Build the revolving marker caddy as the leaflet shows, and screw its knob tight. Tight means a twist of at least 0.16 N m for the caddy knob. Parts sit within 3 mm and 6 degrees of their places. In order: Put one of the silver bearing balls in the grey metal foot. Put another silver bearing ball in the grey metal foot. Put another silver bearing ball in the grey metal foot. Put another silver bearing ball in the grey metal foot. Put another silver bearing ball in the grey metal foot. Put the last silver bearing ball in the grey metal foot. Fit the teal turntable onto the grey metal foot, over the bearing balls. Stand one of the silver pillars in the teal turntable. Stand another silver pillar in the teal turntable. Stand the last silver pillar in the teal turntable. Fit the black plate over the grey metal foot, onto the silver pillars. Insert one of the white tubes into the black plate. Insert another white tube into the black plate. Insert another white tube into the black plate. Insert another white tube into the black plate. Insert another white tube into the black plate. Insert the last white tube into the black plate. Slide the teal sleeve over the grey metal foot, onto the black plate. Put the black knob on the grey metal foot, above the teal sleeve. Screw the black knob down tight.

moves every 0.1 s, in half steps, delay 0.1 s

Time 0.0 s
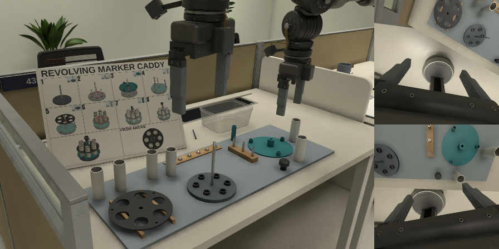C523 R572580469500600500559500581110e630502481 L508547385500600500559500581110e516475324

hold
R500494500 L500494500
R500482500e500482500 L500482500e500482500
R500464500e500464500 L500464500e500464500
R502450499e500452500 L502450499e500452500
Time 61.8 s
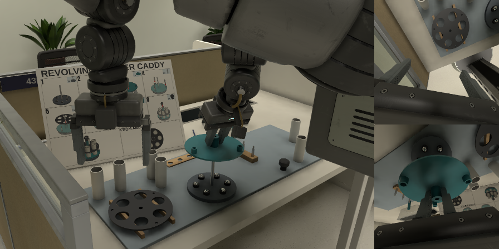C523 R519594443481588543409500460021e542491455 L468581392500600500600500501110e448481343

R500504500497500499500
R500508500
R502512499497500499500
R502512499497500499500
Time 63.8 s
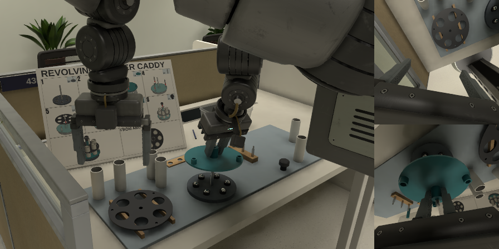C523 R519601443482591538409498460021e543497459 L468581392500600500600500501110e448481343

R500510500
R500510500500500500500
R500508500
R500506500
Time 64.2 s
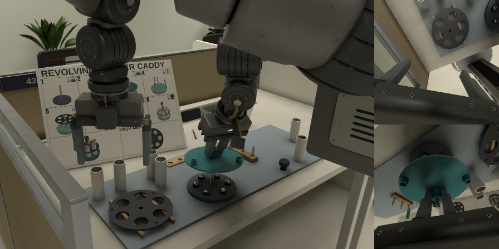C523 R519602443482591538409499460021e543498458 L468581392500600500600500501110e448481343

R500504500
R500508500
R502510499499500498500
R502508499
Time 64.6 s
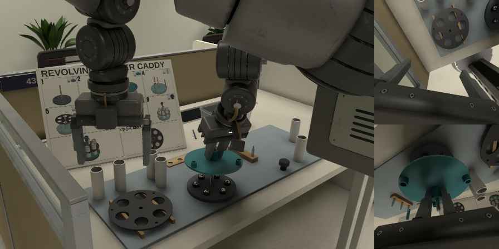C523 R519604443482591538409498460021e543499458 L468581392500600500600500501110e448481343

R502508499
R502510499497500499500
hold
R502506499
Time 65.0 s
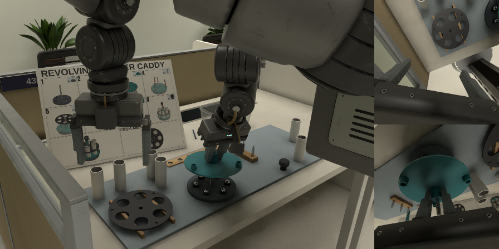C523 R519605443482591538408499460021e543501458 L468581392500600500600500501110e448481343

R500508500
R500510500
R500508500
hold
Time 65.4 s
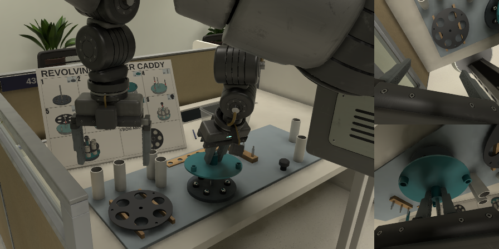C523 R519606443482591538408499460021e542501458 L468581392500600500600500501110e448481343

R500508500
hold
R500508500
R500506500500500500500
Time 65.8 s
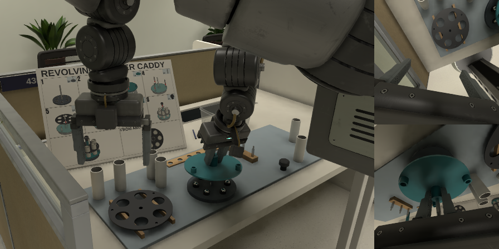C523 R519607443482591538409499460021e542502458 L468581392500600500600500501110e448481343

R500508500
R500506500
R500504500
R500506500
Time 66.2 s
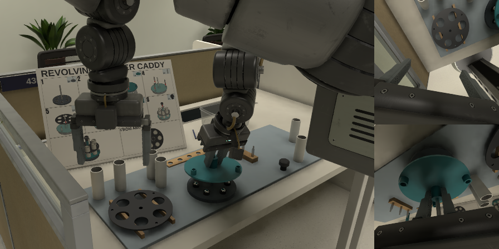C523 R519609443482591538409499460021e542503458 L468581392500600500600500501110e448481343

R500508500498500501500
R500510500
R500508500497500499500
R500508500
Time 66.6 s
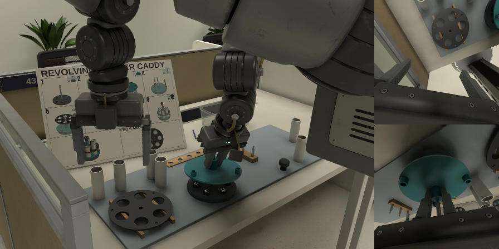C523 R519610443482591538409499460021e542505458 L468581392500600500600500501110e448481343

R502506499
R500508500
R500510500
hold
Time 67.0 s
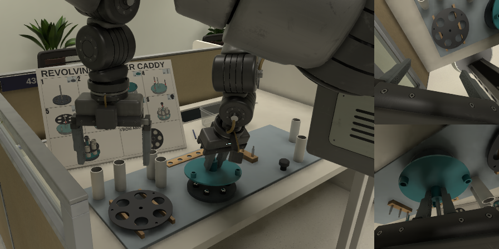C523 R519611443482591537409499460021e542506459 L468581392500600500600500501110e448481343

R500506500
R500508500500500500500
R500508500
R500508500
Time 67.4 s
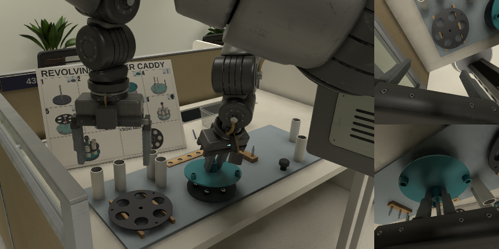C523 R519613443482591537409499460021e542507458 L468581392500600500600500501110e448481343

R502504499
R502506499
R500506500497500499500
hold
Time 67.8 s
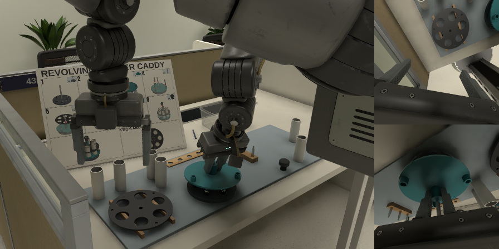C523 R519614443482591538409499460021e542508458 L468581392500600500600500501110e448481343

hold
hold
R502502499
hold
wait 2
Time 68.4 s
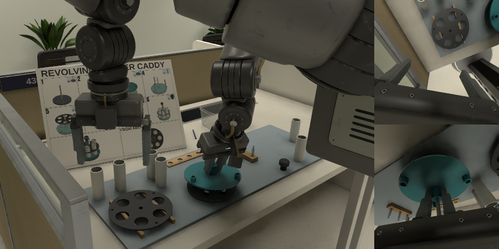C523 R519614443483591537408499460021e542508458 L468581392500600500600500501110e448481343

hold
hold
R500502500
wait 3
R500508500503500501500
R500514500507500503500e497528488
R502518499509500503500e496536491
R501516497e498532489
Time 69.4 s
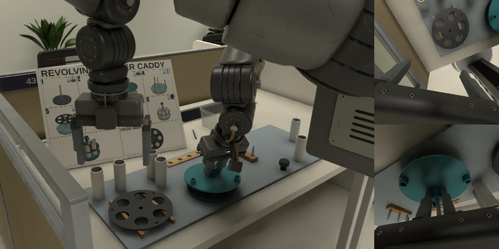C523 R519616443482590540408499460021e542510457 L468581392500600500600500501110e448481343

R501512497506500501500e498524494
R502512499e500518500
R502508499e500508500
R502504499500500500515
